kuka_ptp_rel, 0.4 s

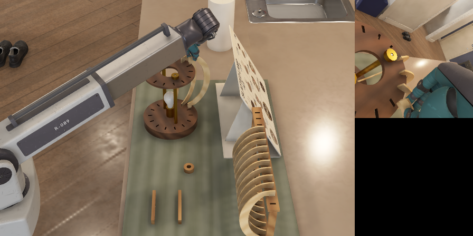R joints -18 104 244 38 -91 -94, 714 339 1186, 26 10 -96, -37 93 0, 0, tips 15 41 121, 23 58 122, 7 54 123, -8 29 64, -17 31 56. Torso joints 709. Base. Camera 277 -1150 2233, 19 74 -65, 97 -26 -1

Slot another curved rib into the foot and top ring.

PTP_REL {A1 0.02, A2 -0.14, A3 -3.9, A4 0.00, A5 0.10, A6 -0.10}
GRIP(0.0)
